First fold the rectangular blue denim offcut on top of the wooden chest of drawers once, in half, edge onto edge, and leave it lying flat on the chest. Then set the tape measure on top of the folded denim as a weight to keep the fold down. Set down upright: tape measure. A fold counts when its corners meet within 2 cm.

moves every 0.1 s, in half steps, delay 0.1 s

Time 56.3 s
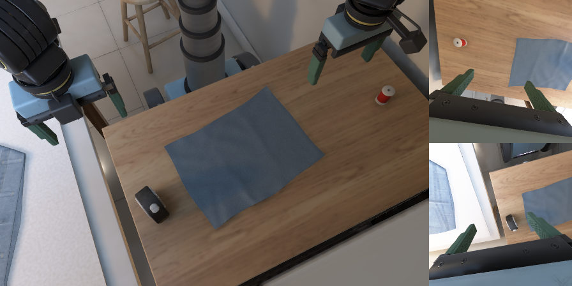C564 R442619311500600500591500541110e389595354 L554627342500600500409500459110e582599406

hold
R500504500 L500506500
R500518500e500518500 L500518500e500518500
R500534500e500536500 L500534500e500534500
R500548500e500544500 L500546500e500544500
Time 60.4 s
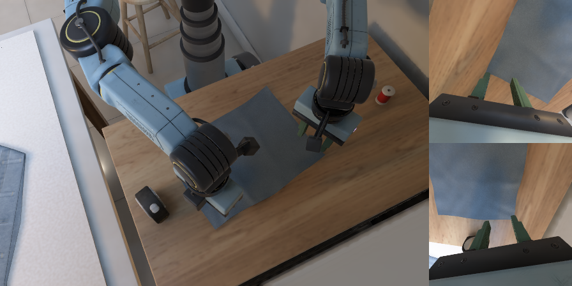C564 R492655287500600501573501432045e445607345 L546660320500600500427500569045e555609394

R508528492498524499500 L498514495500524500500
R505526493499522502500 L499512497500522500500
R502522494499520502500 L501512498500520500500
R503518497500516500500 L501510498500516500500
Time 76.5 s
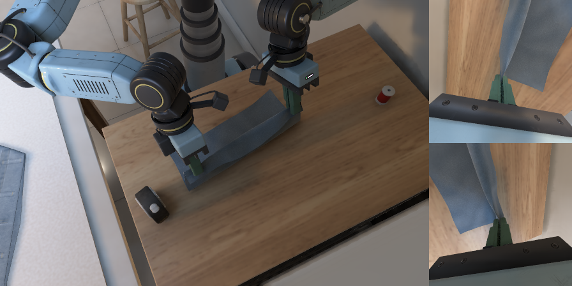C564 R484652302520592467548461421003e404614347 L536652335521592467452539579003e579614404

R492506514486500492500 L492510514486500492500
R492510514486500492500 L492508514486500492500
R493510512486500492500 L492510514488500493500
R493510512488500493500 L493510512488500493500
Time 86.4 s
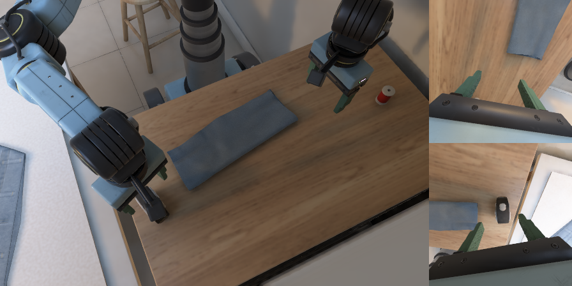C564 R461647289499600500433500426075e414606345 L554650343500600500448499585080e586611408

R495510496500518500500 L523496507
R499508497500514500500 L520498504
R500506500500508500500 L512500503
R500504500500506500500 L508500501
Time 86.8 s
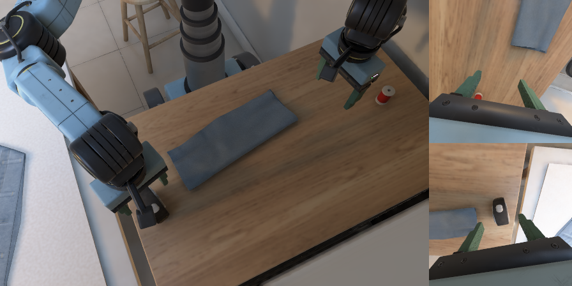C564 R460649289499600500424500435075e413607345 L559649345500600501448499585080e589611411

hold
hold
hold
R500504500500500500497
R499508502500500500494
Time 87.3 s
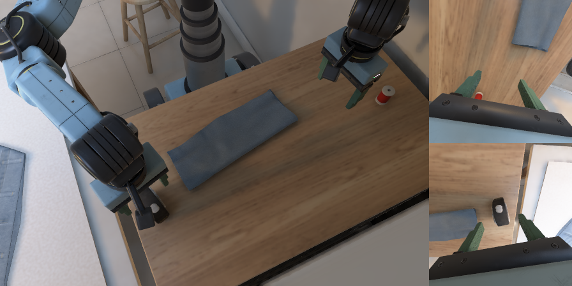C564 R460649289499600500423500436075e413608345 L560649345500600501448499585080e589611411

R499516502
R499522502
R498526499
R498530499500500500495
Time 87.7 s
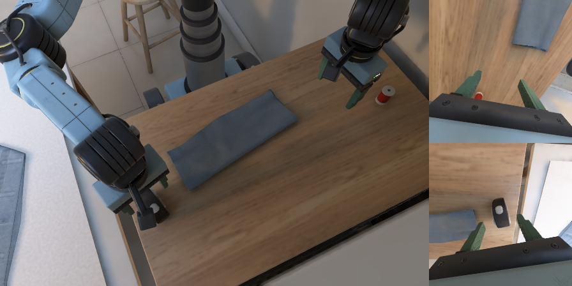C564 R460652289499600500423500436069e413609345 L559649345500600501448499585080e589611411

R500532500
R500532500
R500530500
R500530500
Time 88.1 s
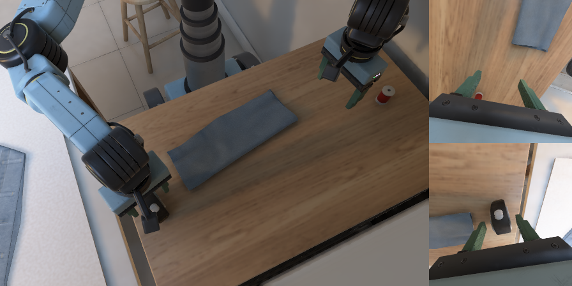C564 R460659289499600500423500436064e412612345 L559649345500600501448499585080e589611411

R500526500
R500522500500500500503
R500516500
R500512500500500500497
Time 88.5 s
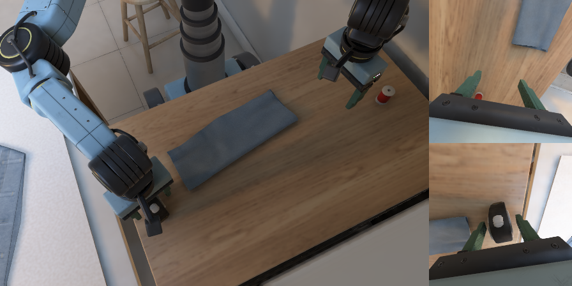C564 R460665289499600500423500436065e412615346 L559649345500600501448499585080e589611411

hold
hold
R500500500500500500483
hold
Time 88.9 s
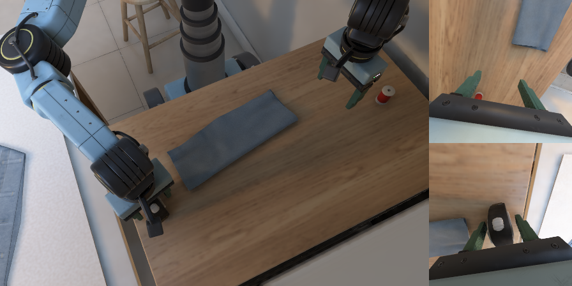C564 R460666289499600500423500436062e412615346 L559649345500600501448499585080e589611411

hold
hold
R500500500500500500460
R500500500500500500460
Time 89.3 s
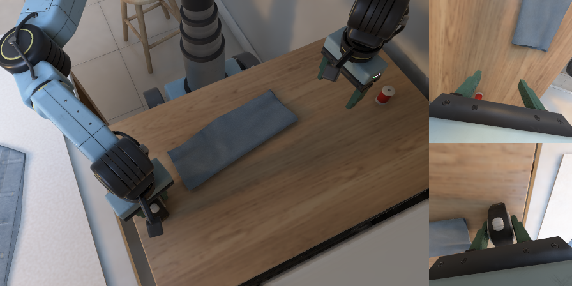C564 R460666289499600500423500436045e412615346 L559649345500600501448499585080e589611411

R500500500500500500468
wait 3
R500498500
R500494500
R502488501
R504482502
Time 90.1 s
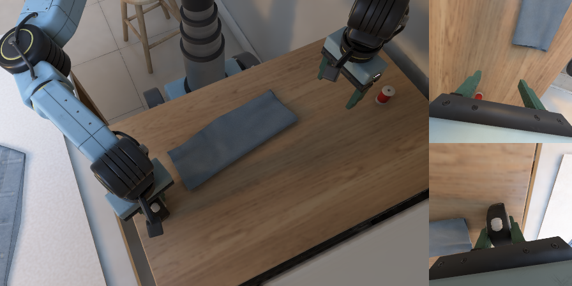C564 R460666289499600500423500436032e412615346 L559649345500600501448499585080e589611411

R508478506500502500500
R511474509
R516474513500502500500
R521474517
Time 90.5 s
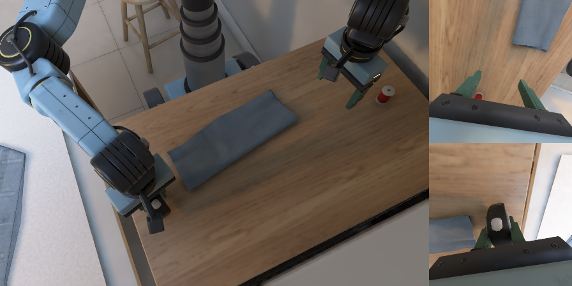C564 R462662290499600500422500437032e412614346 L559649345500600501448499585080e589611411

R527474524500502500500
R533474529
R540476534500502500500
R545480538500504500500
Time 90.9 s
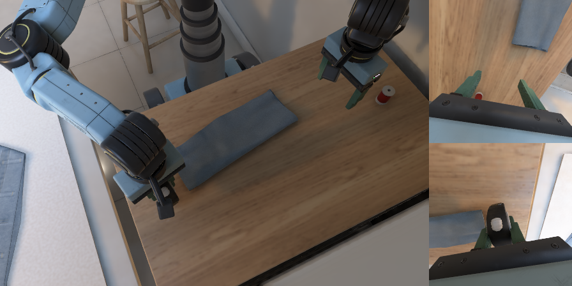C564 R467657295499600500421499438032e413612345 L559649345500600501448499585080e589611411

R551484545
R557488552500502500500
R560492553500504500500
R562496554
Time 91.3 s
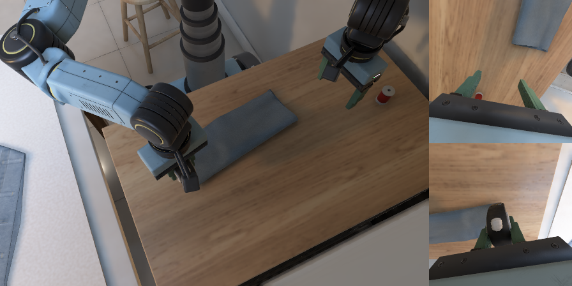C564 R478653305499600500420499440032e416612345 L559649345500600501448499585080e589611411

R561500551503504499500
R558500548
R553502544500502500500
R548508541500502500500
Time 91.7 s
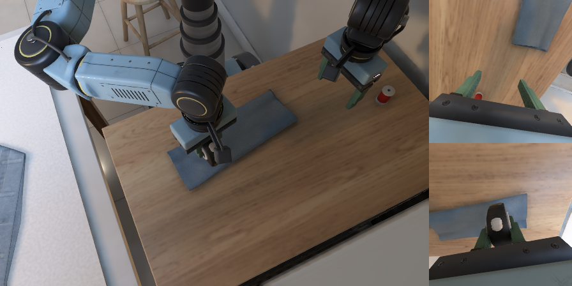C564 R491653316500600501418500442032e424612344 L559649345500600501448499585080e589611411

R540512538500504500500
R536514534
R530516528500502500500
R524516521
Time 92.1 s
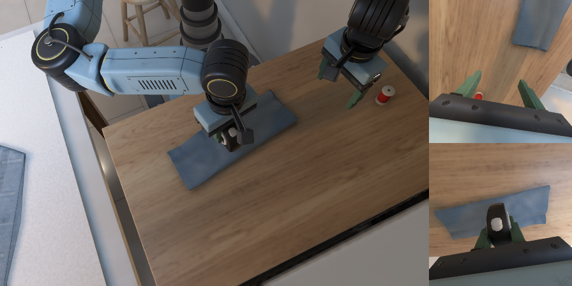C564 R500656325499600500417499444032e430614344 L559649345500600501448499585080e589611411

R516514513500502500500
R511512509
R506510507500502500500
R503508503
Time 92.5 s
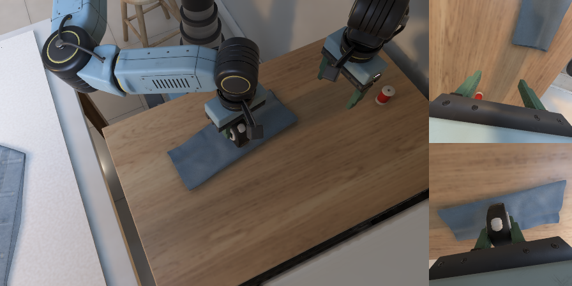C564 R504659328499600500416499445032e433616344 L559649345500600501448499585080e589611411

R500506500
R500504500
hold
hold
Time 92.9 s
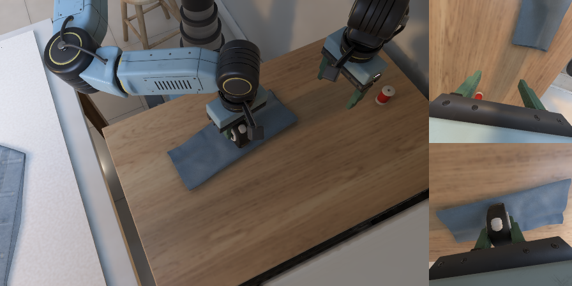C564 R505661328499600500416499446032e433617344 L559649345500600501448499585080e589611411

R500498500
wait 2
R500500500
R500504500
R500506500
hold
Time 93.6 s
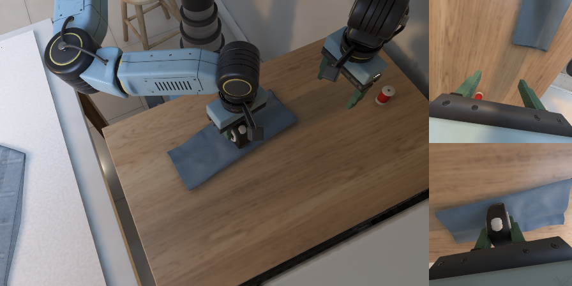C564 R505662328499600500416499446032e433617344 L559649345500600501448499585080e589611411

R499502502
R499502502
R500502500
R500502500
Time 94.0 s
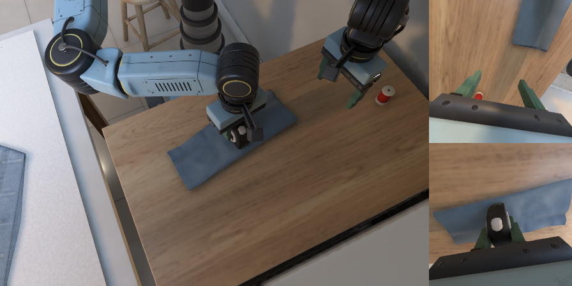C564 R505663329499600500416499446032e433618344 L559649345500600501448499585080e589611411

R500504500
hold
R500502500
R500502500
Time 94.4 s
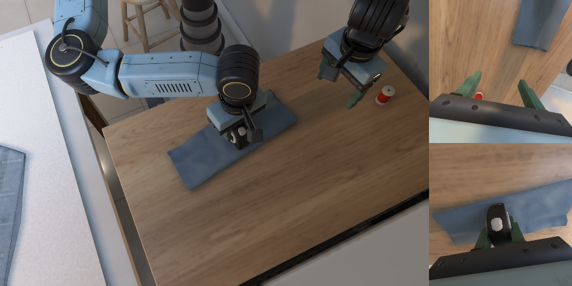C564 R505664328499600500416499446032e433618345 L559649345500600501448499585080e589611411

R500504500
R500504500
R500504500
R500502500
